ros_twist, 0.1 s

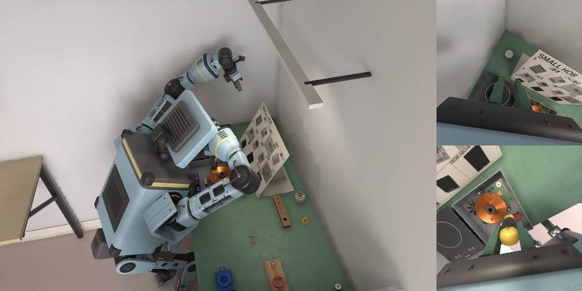R 358 -40 231, 2 -1 -100, -58 -81 0, 31. L 663 270 353, 29 -1 -96, 0 -100 1, 22. Base. Camera -68 -1159 1454, 28 67 -68, 89 -44 -8

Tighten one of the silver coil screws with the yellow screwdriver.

right_twist: {linear: {x: 0.002, y: 0.008, z: -0.001}, angular: {x: 0.02, y: 0.05, z: 1.95}}
right_gripper: {position: 0.022}
left_twist: {linear: {x: 0.000, y: 0.000, z: 0.000}, angular: {x: 0.00, y: 0.00, z: 0.00}}
left_gripper: {position: 0.022}
cmd_vel: {linear: {x: 0.000, y: 0.000}, angular: {z: 0.00}}
